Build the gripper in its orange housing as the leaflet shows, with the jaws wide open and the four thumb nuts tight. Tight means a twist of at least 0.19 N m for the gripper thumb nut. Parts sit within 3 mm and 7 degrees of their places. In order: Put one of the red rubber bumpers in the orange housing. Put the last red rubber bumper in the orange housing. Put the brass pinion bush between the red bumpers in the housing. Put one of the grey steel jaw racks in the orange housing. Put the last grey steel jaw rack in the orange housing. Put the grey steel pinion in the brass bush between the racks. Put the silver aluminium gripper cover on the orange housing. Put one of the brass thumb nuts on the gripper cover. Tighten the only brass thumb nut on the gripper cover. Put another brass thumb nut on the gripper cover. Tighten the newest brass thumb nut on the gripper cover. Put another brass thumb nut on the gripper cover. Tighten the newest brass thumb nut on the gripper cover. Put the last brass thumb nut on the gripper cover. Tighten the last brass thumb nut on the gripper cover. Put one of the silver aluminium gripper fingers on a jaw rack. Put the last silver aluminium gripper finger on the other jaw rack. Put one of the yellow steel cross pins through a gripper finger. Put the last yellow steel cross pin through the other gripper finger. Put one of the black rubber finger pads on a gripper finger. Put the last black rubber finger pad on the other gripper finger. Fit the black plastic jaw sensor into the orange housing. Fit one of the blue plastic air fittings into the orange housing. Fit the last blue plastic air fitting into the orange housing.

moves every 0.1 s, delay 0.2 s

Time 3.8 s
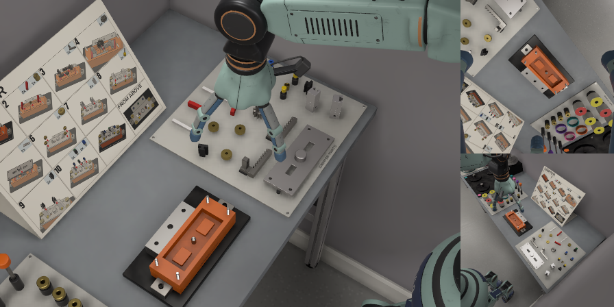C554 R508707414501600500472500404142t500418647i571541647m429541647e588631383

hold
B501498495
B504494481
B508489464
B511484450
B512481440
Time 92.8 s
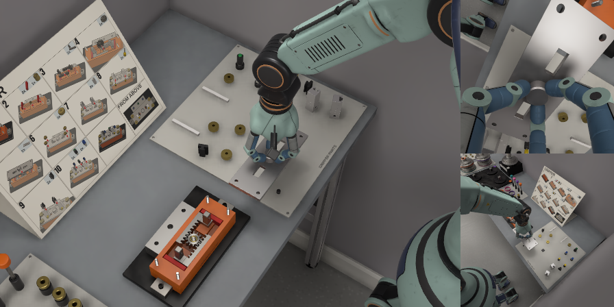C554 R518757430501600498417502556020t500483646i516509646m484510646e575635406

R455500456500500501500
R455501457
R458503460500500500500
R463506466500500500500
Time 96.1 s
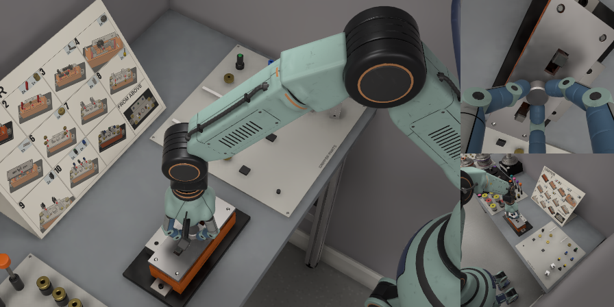C554 R485769399501600500417501556020t500483646i515509646m484509646e550650397

R500504500
R500504501
hold
R501500500
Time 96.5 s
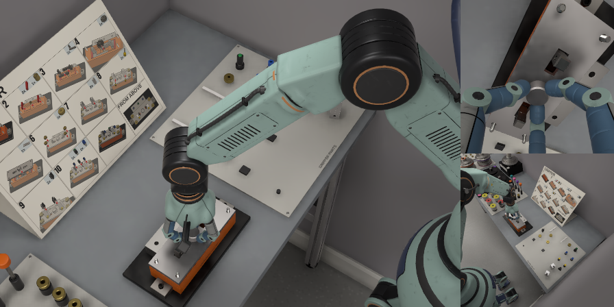C554 R485771399501600500417500556020t500483646i515509646m484509646e549651397

R500499500
Ri479486486
hold
hold
hold
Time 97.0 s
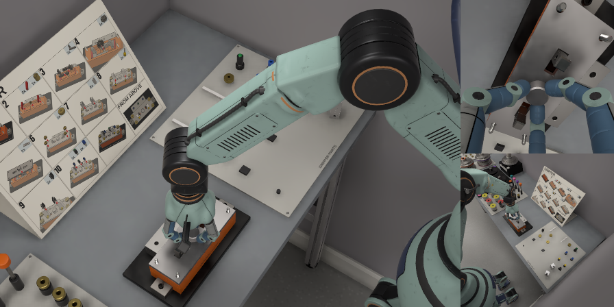C554 R485772399501600500417500556020t500483646i516509646m484509646e549651397

hold
R501500500t500511495i488492493m513491493
Rt500501500i499499500m501499500
R500500500t500498500i502501500m498501500
Rt500496500i503502500m497502500
Rt500494499i505503499m495503499
Rt500494500i505503500m495502500
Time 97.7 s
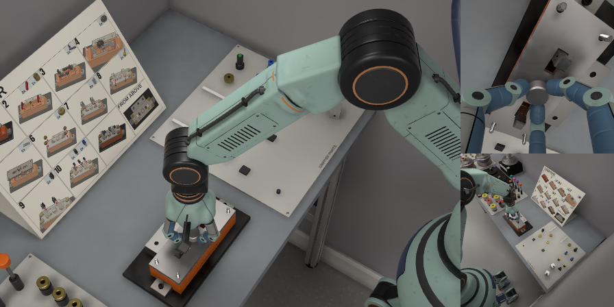C554 R485771399501600500417500556024t500481647i517510646m482511647e550651397

Ri503502501m497501500
Rt500499500
hold
hold
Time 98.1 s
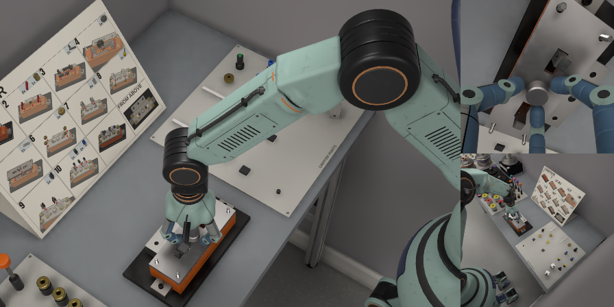C554 R485772399501600500417500556035t500475647i522513647m478512646e549651397

R500493500
R501486502500498500500
R504480512500494500500
R507478524500490500500
R511484539500485500500
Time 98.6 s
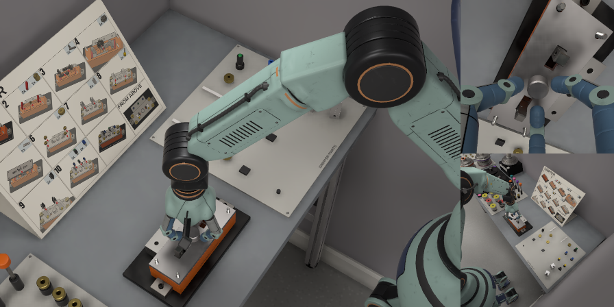C554 R486766401501600500415500553035t500475646i522513647m478512646e553648398

R513492550500481500500
R515497555500479500500
R515501555500479500500
R516503555501478499500
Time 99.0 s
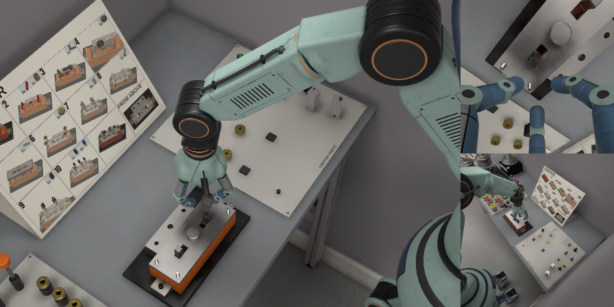C554 R491762421500600500404500529035t500475646i522513647m478512646e558646405

R516505554501477499500
R515512553501476500500
R513521549501476500500
R510530535501480500500
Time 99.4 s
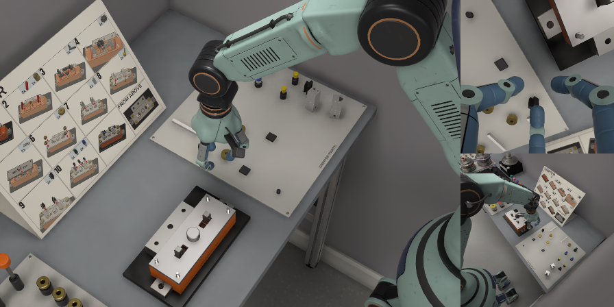C554 R498765444500600499400500495035t500475646i522513647m478512646e559648416

R506535523501484500500
R502530511501490500500
R500521503
R501511500500499500500
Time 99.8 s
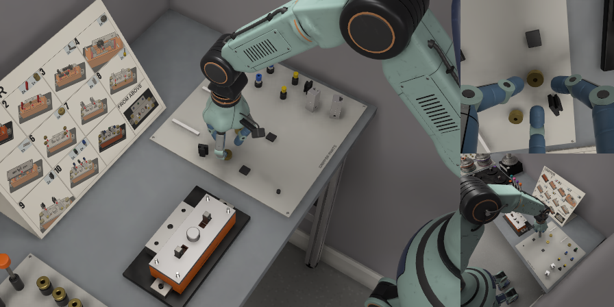C554 R501778456501600500404500471035t500475646i522513647m478512646e555655423

hold
R500500500
hold
hold
R500504499
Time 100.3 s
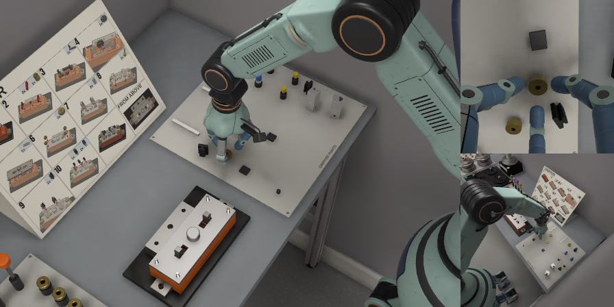C554 R501780456501600499405500470035t500475646i522513647m478512646e554656424

R500508499
R500510500
R499509500501500500500
R499505500
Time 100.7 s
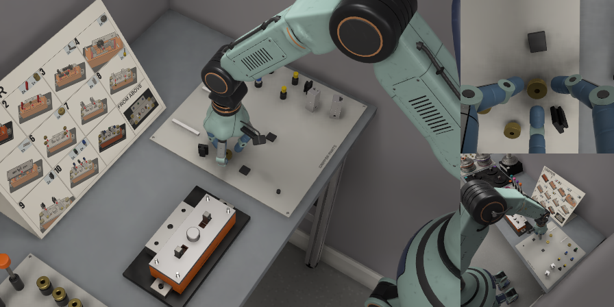C554 R501783455501600499404500470035t500475646i522513647m478512646e553657424

R500502500
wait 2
Rt500505500i496497500m504498500
hold
Rt500505500i495497500
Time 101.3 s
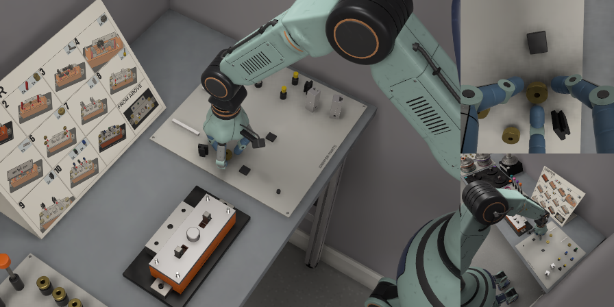C554 R501785456501600500404501470034t500475646i522513647m478512646e552659425

Rt500505500i495497500m504498500
Rt500505500i495497500m504498500
Rt500502500i495497500m504498500
Rt500502499i496498498m502499499
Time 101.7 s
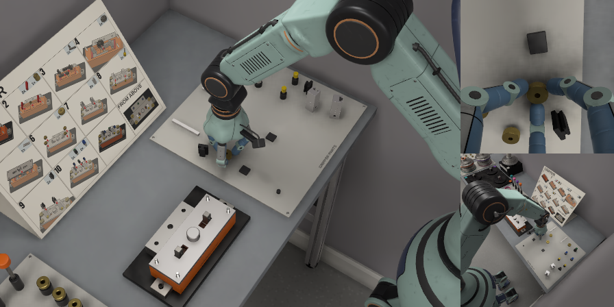C554 R501785456501600500404501470023t500481647i517510647m483510646e552659425

Rt500505497i492496495m506496496
Rt500509495i489494493m510494494
Rt500509496i489493494m511494495
Ri490493495
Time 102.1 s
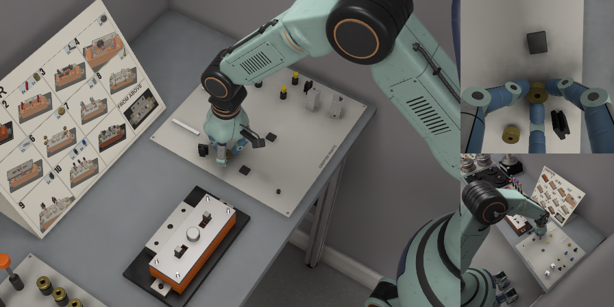C554 R501785456501600500405501470020t500482646i515509647m483509646e552659425

hold
hold
R500493500500499500500m510495495
R500484499500495500500
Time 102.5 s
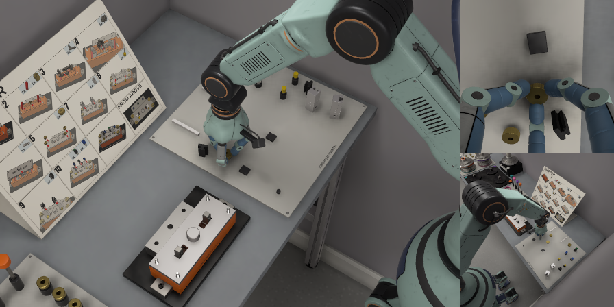C554 R501785456501600500404501470020t500483646i515509646m484509646e552659425

R500475497500485500500
R500468494500473500500
R500468488500462500500
R501471483500455499500
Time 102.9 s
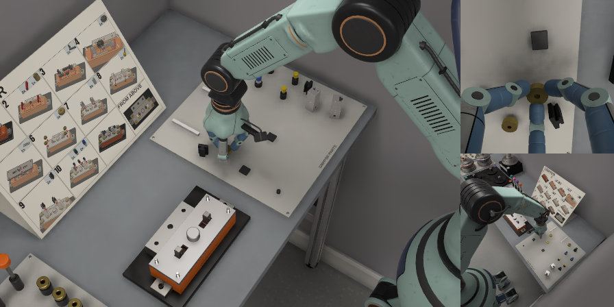C554 R501777455500600500410501456020t500483646i515509646m484509646e556653422

R501477479500452499500
R500482476499451499500
R501488474499452499500
R501491470500452500500
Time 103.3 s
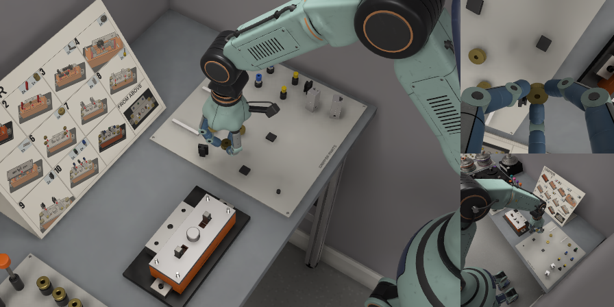C554 R501765447500600501458501409020t500483646i515509646m484509646e561646416

R500494467500452500500
R501495464499452500500
R501497461499451500500
R501498460500453500500
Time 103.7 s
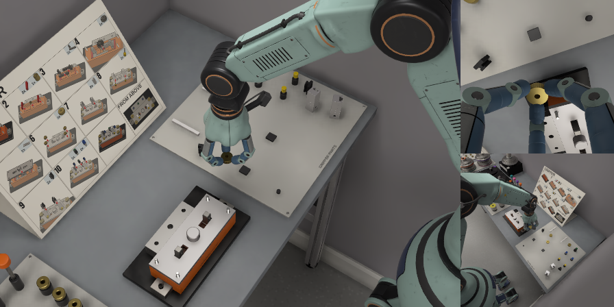C554 R501762433501600500529500404019t500483646i515509646m484509646e564642409

R500502462500457500500i491492495m510495495
R501507467499463500500
R501512480499475500500
R500514491500486500500
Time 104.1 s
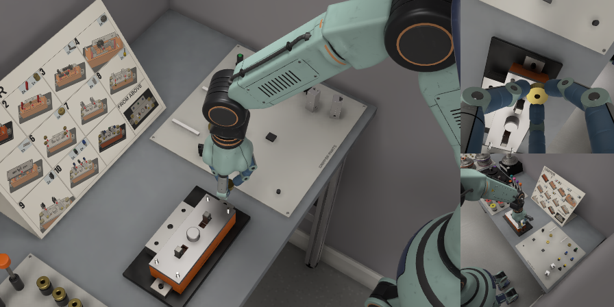C554 R502761418500600501579500439019t500483646i515509646m484509646e565641404

R500510497500494500500
hold
hold
hold
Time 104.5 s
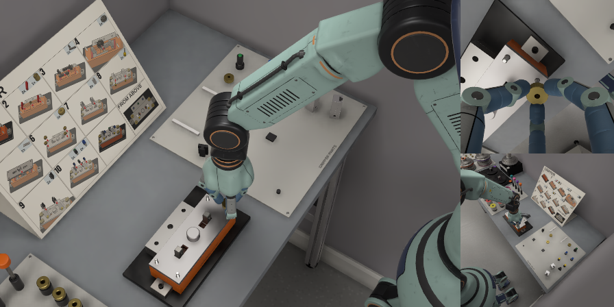C554 R502766413500600500592500461019t500482646i516508646m484509646e562642402

R500501501
R500503501501500501500
R500504500
R500504500
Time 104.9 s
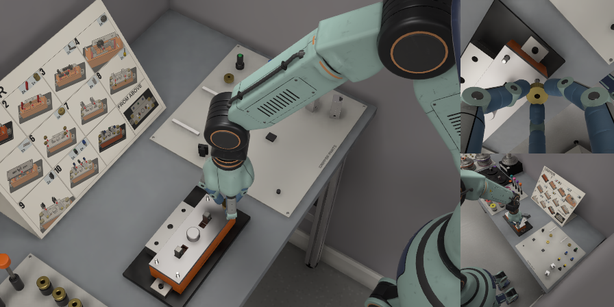C554 R502767413500600501592500461019t500482646i516508646m484509646e562642402

R500505500
R500505500
R500505500
R500504500i490494495
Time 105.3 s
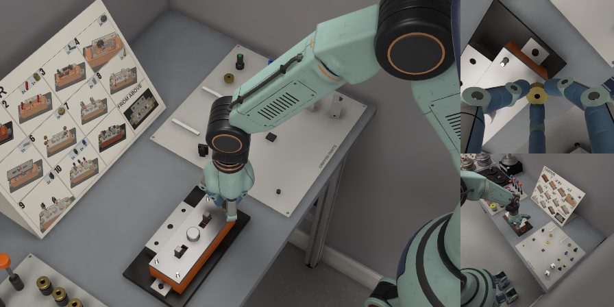C554 R502769413500600501592501461019t500482646i516508646m484509646e561643403

R500503500
R500502500
hold
hold
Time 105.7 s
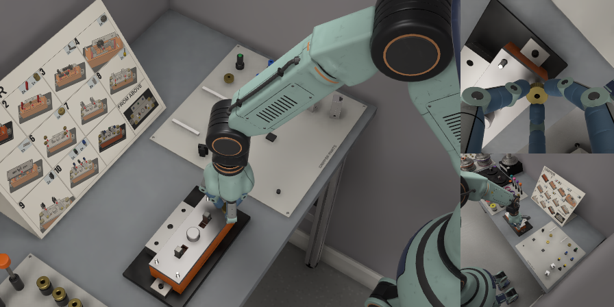C554 R502770413499600501592501461020t500482646i515508646m484509646e560643403

R500500501500513500500
R500500501500527500500
R500500500499540501500t500507497i492495496m508495496
R500500500499549501500t500508496i491494495
R500500500499553500500t500509496i490494495m509494495
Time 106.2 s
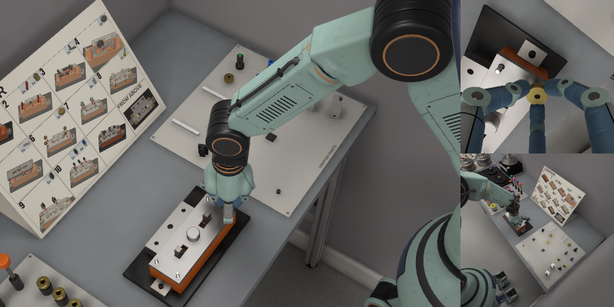C554 R502770413500600501578501438020t500482646i516508646m484509646e560643403

R500500500499554500500
R500500500500555500500
R500500500500555500500
R500500500499554501500
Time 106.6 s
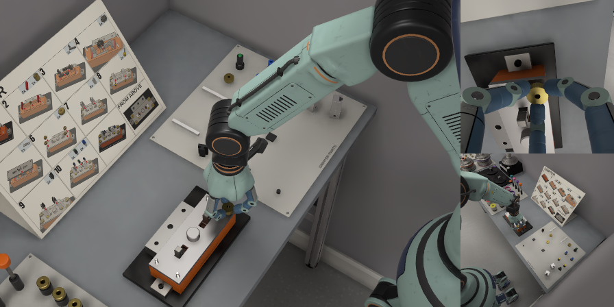C554 R502770413499600501510501400020t500483646i516508646m484509646e560643403

R500500501499554501500
R500500500499555500500
R499500500499555500500
R499500500500555500500
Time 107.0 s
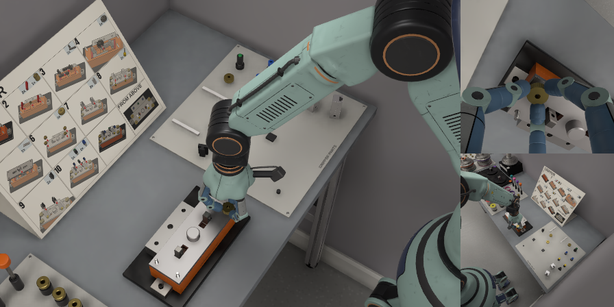C554 R502770413500600501434500425020t500483646i516508646m484510646e560643403

R500499500500555501500
R500500500500554501500
R500500501499555500500i489494495m508493496
R499499501499555500500
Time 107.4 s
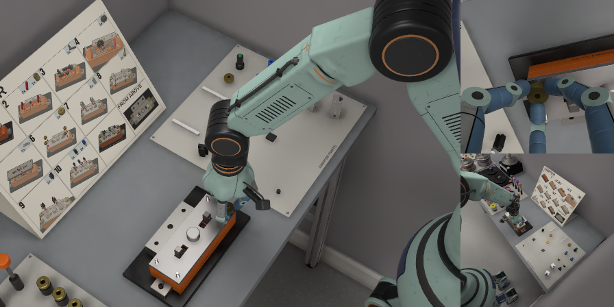C554 R502770413500600501401500487020t500483646i516508646m485509646e560643403

R499500501500555501500
R500500500500554501500
R500499500499555500500
R500500501499555500500
